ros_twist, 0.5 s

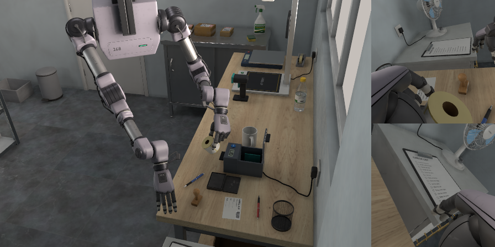R 622 39 984, 0 0 -100, 100 0 0, 96, tips 15 -12 123, 26 105 124, 5 106 125, -16 106 122, -40 102 103. L 418 292 1084, 0 -33 -95, -100 0 0, 40, tips 14 -9 125, 24 -83 126, 5 -45 62, -12 -43 56, -28 -40 50. Base. Camera 1700 -95 2061, -82 17 -54, 23 97 -5

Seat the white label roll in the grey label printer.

right_twist: {linear: {x: 0.000, y: 0.000, z: 0.000}, angular: {x: 0.00, y: 0.00, z: 0.00}}
right_gripper: {position: 0.096}
right_thumb: {thumb_x: 0.000, thumb_y: 0.000, thumb_z: 0.000}
right_index: {index_x: 0.000, index_y: 0.000, index_z: 0.000}
right_middle: {middle_x: 0.000, middle_y: 0.000, middle_z: 0.000}
right_ring: {ring_x: 0.000, ring_y: 0.000, ring_z: 0.000}
right_little: {little_x: 0.000, little_y: 0.000, little_z: 0.000}
left_twist: {linear: {x: 0.000, y: 0.000, z: 0.000}, angular: {x: 0.00, y: 0.00, z: 0.00}}
left_gripper: {position: 0.025}
left_thumb: {thumb_x: 0.000, thumb_y: 0.000, thumb_z: 0.000}
left_index: {index_x: 0.000, index_y: 0.000, index_z: 0.000}
left_middle: {middle_x: 0.000, middle_y: 0.000, middle_z: 0.000}
left_ring: {ring_x: 0.000, ring_y: 0.000, ring_z: 0.000}
left_little: {little_x: 0.000, little_y: 0.000, little_z: 0.000}
cmd_vel: {linear: {x: 0.090, y: -0.051}, angular: {z: 0.080}}
